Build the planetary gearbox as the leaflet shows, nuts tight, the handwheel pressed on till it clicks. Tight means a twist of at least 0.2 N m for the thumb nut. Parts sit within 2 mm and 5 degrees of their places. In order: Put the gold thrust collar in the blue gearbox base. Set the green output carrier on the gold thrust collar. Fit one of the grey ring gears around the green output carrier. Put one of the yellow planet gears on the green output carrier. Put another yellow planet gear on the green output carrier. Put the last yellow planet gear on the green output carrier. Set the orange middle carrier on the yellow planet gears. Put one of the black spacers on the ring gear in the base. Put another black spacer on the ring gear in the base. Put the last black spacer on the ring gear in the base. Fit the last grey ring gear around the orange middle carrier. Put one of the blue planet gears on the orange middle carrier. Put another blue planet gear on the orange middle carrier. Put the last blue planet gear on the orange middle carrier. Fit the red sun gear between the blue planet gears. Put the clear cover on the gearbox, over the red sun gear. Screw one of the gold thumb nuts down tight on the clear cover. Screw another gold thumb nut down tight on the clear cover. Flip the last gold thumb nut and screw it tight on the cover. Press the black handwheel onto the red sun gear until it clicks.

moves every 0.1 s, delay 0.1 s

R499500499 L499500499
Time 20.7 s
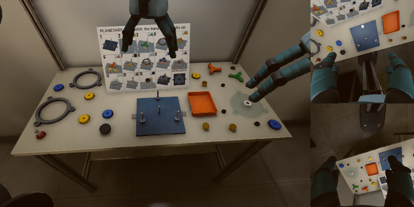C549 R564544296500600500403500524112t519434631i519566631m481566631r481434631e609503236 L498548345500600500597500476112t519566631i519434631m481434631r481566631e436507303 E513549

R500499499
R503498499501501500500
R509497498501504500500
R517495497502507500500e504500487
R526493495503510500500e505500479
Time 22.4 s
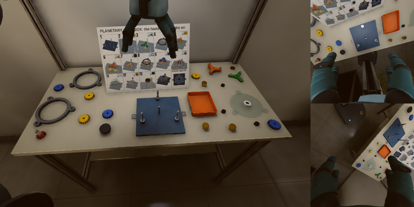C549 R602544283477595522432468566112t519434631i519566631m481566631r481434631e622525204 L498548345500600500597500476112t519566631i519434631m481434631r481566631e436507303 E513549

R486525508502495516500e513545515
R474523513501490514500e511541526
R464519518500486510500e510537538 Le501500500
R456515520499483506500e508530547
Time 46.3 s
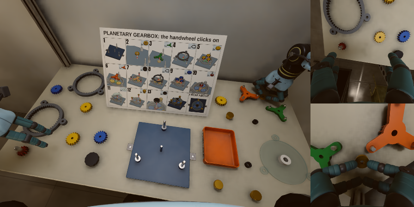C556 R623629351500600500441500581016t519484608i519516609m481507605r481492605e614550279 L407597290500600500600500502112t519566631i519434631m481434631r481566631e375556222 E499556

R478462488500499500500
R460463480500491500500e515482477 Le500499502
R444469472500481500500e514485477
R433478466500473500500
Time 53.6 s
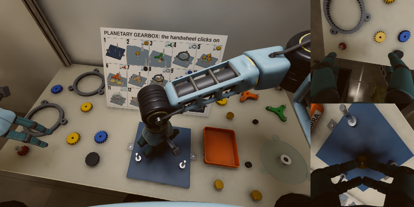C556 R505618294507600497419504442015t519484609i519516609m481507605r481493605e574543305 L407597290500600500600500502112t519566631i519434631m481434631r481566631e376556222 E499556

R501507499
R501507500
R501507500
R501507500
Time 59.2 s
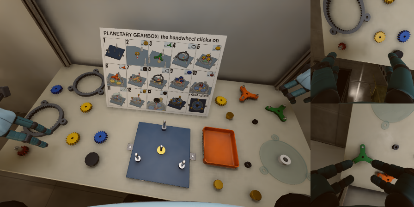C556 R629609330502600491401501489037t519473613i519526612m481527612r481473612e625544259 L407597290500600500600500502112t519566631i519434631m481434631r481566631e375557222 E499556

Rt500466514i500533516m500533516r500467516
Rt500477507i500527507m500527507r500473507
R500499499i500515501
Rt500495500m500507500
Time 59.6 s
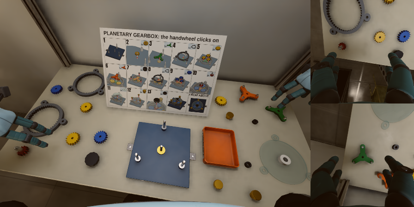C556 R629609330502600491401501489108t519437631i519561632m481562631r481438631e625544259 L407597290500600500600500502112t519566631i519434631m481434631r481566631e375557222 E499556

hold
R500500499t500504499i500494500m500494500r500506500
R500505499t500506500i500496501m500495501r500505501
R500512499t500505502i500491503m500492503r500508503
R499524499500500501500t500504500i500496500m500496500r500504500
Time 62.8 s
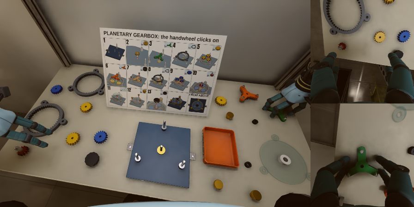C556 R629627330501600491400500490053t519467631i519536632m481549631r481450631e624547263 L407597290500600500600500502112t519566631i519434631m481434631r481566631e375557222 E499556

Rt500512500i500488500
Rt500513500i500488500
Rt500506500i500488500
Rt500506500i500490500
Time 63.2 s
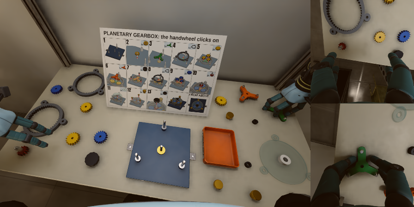C556 R629627330501600491400500490026t519481631i519523631m481549631r481450631e624547263 L407597290500600500600500502112t519566631i519434631m481434631r481566631e375557222 E499556

Rt500502499i500497499m500494501r500507501
Rt500506497i500494497m500486501r500514501
Rt500509495i500489494m500479500r500521500
Rm500481500r500519500
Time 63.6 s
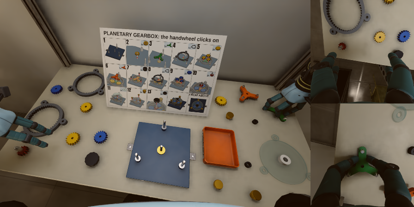C556 R629627330501600491400500490015t519485631i519516631m481548631r481452631e624547263 L407597290500600500600500502112t519566631i519434631m481434631r481566631e375557222 E499556

Rt500507497
Ri500494498
hold
hold
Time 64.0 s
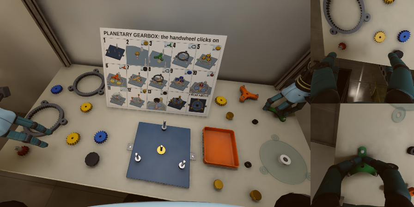C556 R629627330501600491400500490002t519491627i519510627m481547631r481453631e624547263 L407597290500600500600500502112t519566631i519434631m481434631r481566631e376557222 E499556

R500499499
R500496499
R500490499
R497483498
R483475493500498500500
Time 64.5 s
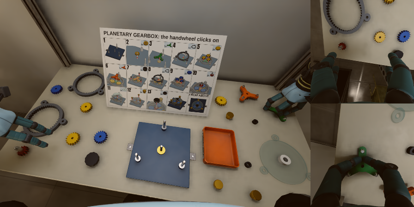C556 R629626330501600491400500490002t519491628i519510628m481547631r481453631e624547262 L407597290500600500600500502112t519566631i519434631m481434631r481566631e375557222 E499556

R466471488500496500500i500496498
R449471482500493500500
R437475478500489500500
R430479476500486501500
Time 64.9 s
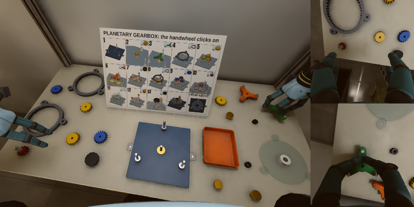C556 R620618328501600491401500487002t519491628i519510628m481547631r481453631e626546258 L407597290500600500600500502112t519566631i519434631m481434631r481566631e375557222 E499556

R427483475499485501500
R426485474499484501500
R426487474499484501500e497493511 Le500500501
R426488474499484501500
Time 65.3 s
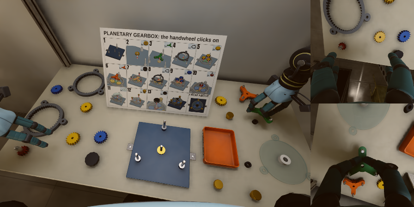C556 R598612320503600492404501471002t519491628i519510628m481547631r481453631e626545255 L407597290500600500600500502112t519566631i519434631m481434631r481566631e375557222 E499556

R426489474499484501500
R425490473499485501500
R425491473499485501500
R425492473499484501500e476488545
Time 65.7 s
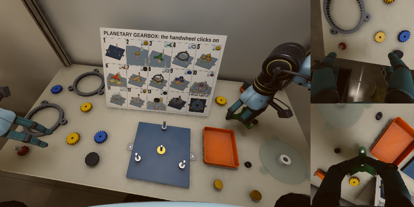C556 R574608313505600493411501455002t519491628i519510628m481547631r481453631e624542262 L407597290500600500600500502112t519566631i519434631m481434631r481566631e376557222 E499556

R425493473499484501500e471488549
R425494473500484501500e463486552
R425494473500484501500e454488554
R425495473500484501500e448488553
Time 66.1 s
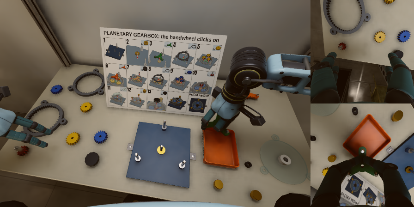C556 R550605305506600493420501440002t519491628i519510628m481547631r481453631e616539277 L407597290500600500600500502112t519566631i519434631m481434631r481566631e376557222 E499556

R425496473499485502500
R426497473499486502500
R428499474499488502500
R436501477499491502500
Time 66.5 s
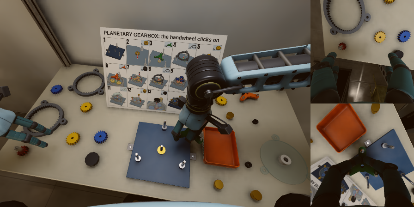C556 R526604297507600494431501428002t519491628i519510628m481547631r481453631e597535294 L407597290500600500600500502112t519566631i519434631m481434631r481566631e376557222 E499556

R448505480
R466509486
R483512492500500501500
R495510496m500481499
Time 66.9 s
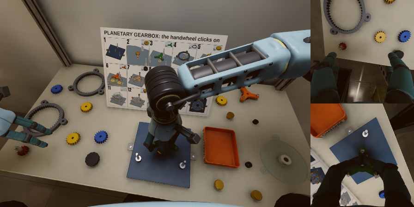C556 R509605291507600494437500422002t519491628i519510628m481547631r481453631e579536303 L408597290500600500600500502112t519566631i519434631m481434631r481566631e376557222 E499556

R499507498
hold
Rr500519499
R501500499
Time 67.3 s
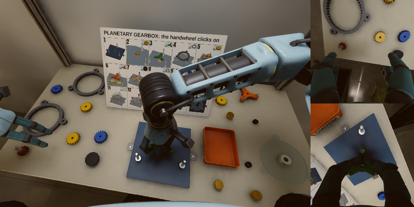C556 R507608290507600494437500423002t519491628i519510628m481547631r481453631e577537304 L407597290500600500600500502112t519566631i519434631m481434631r481566631e376557222 E499556

R501500499
hold
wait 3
R502500499
hold
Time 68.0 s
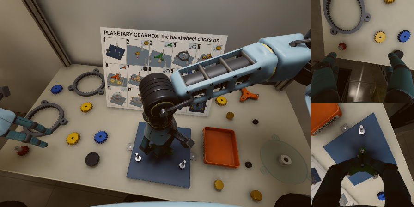C556 R507608290507600494437500423002t519491628i519510628m481547631r481453631e577537304 L407597290500600500600500502112t519566631i519434631m481434631r481566631e376557222 E499556

hold
Rt500503499
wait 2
R501499499500499500500i500495498
R503499499500498500500
R503501498
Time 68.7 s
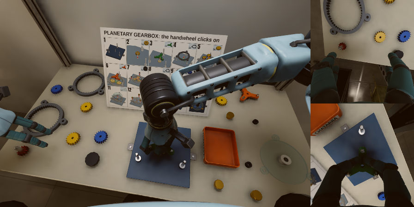C556 R507608290507600494437500423002t519492628i519510628m481547631r481453631e577537304 L407597290500600500600500502112t519566631i519434631m481434631r481566631e376557222 E499556

R503503498500498500500
R502506498
R501507499r500519500
R501507499
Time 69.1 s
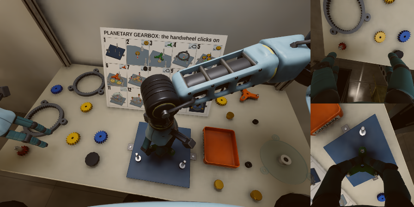C556 R507609290507600494438500421002t519492628i519510628m481547631r481453631e578538303 L407597290500600500600500502112t519566631i519434631m481434631r481566631e376557222 E499556

R501507499
R501507499
R501507499
R501508499
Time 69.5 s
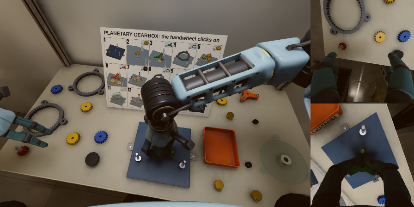C556 R507611290507600494439500421002t519492628i519510628m481547631r481453631e577539304 L407597290500600500600500502112t519566631i519434631m481434631r481566631e376557222 E499556

R501508499
R501507499
R501507499
R501507499
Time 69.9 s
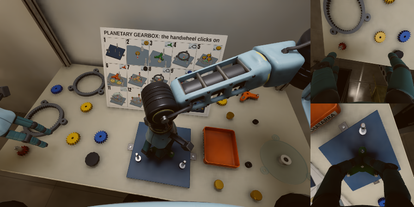C556 R507614290507600494439500421002t519492628i519510628m481547631r481453631e577540304 L407597290500600500600500502112t519566631i519434631m481434631r481566631e376557222 E499556

R501507499
R501507499
R501507499
R501507499
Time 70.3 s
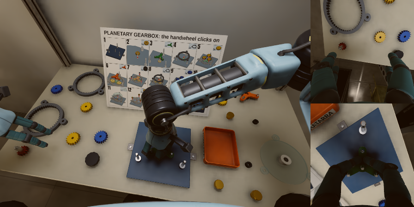C556 R507616290507600494439500421002t519492628i519510628m481547631r481453631e576541304 L407597290500600500600500502112t519566631i519434631m481434631r481566631e376557222 E499556

R501507499
R501507499
R501507499
R501507499
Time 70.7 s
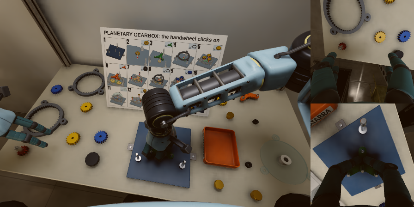C556 R507619290507600494439500421002t519491628i519510628m481547631r481453631e576543304 L407597290500600500600500502112t519566631i519434631m481434631r481566631e376557222 E499556

R501506499i500495497
hold
hold
hold
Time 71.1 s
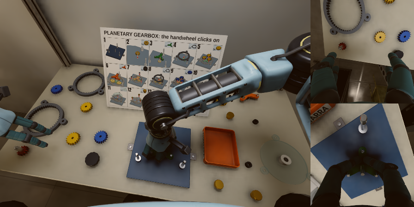C556 R507621290507600494439500421002t519491628i519510627m481547631r481453631e576544304 L407597290500600500600500502112t519566631i519434631m481434631r481566631e376557222 E499556

Rt500502499i500496498m500487500r500513500 L503500506500499500500t500493500i500507500m500507500r500493500
R501499499t500501499i500499499m500496500r500504500 L505500515500498500500t500488500i500512500m500512500r500488500
Rt500499500i500501500m500501500r500499500 L508501531500496500500t500488500i500512500m500512500r500488500
R501497500t500496500i500504500m500503500r500497500e499495500 L511503546500494500500t500489500i500511500m500511500r500489500
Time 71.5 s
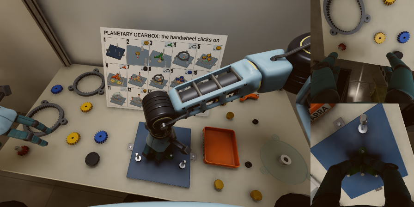C556 R507621290507600494439500421002t519491628i519510627m481548631r481452631e576544305 L408597292500600500600500503104t519560631i519439631m481439631r481561631e375555224 E499556

R501491500t500492501i500507501m500505500r500495500 L514504560501492500500t500489500i500511500m500511500r500489500
R503483500t500469503i500529503m500519499r500481499 L516505569501491500500t500489500i500511500m500511500r500489500
R512470499t500459503i500539504m500517499r500483499 L518505573501490500500t500497500i500505500m500505500r500495500
R524459500t500465502i500536503m500513500r500488500 L518505574502490500500t500486499i500522499m500522499r500478499e521465573
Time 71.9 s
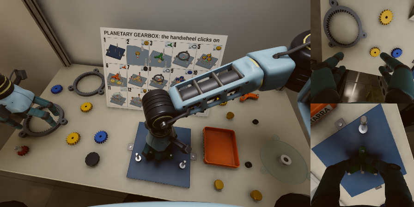C556 R507619290507600494439500421020t519482629i519518628m481554631r481446631e576542304 L412598309500600498599500510077t519546631i519452631m481452631r481548631e374544243 E499556

R542455500500500501500t500480500m500504500r500496500 L519505575502490500500t500498500i500503500m500503500r500497500e528472571
R557457501501500501500 L518505575502490501500t500485499i500521498m500521498r500479498e535479569
R568464502501500502500i500505499m500497500r500502500 L518506575502490501500t500504500i500494500m500494500r500506500e541488567
R573470503502500501500m500494500r500505500 L519507575503490501500
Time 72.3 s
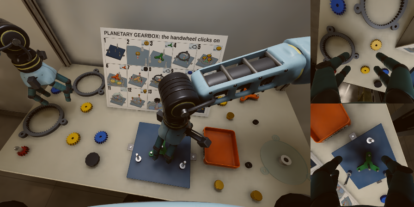C556 R521604290505600495439500421090t519446631i519553631m481566631r481434631e596534295 L418601336500600498597501523052t519535631i519467631m481467631r481533631e386533272 E499556

R575477509501500501500m500491500r500508500 L518508573503490500500
R575481514501500501500m500491500r500510500 L517509571503491500500
R578484516501500501500 L515512561502493500500
R581487514 L512514550
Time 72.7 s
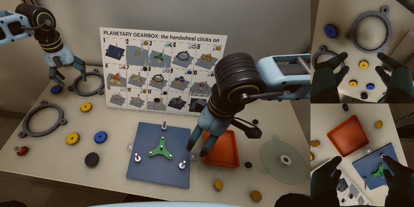C556 R544596294502600497439499421092t519446631i519554631m481557631r481443631e618536272 L423603359500600498594501533067t519542631i519459632m481459632r481541632e402536290 E499556

R584489506502500500500 L508515531
R584491498502500500500 L504514515
R581494490502500500500 L501510504
R575497486501501500500e504528424 L499505500
